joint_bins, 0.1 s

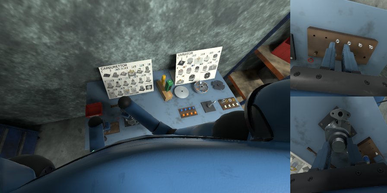R joints -43 5 97 0 -103 -18, 364 49 140, 0 0 -100, -88 48 0, 38. L joints 5 -20 108 0 -88 -4, 309 236 64, 0 0 -100, -3 100 0, 19. Torso joints 844. Base. Camera 92 -13 930, 45 -9 -89, -20 -98 0

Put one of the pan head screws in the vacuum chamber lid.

132 128 134 128 122 129 190 128 128 129 128 127 134 51 128 128 128 128
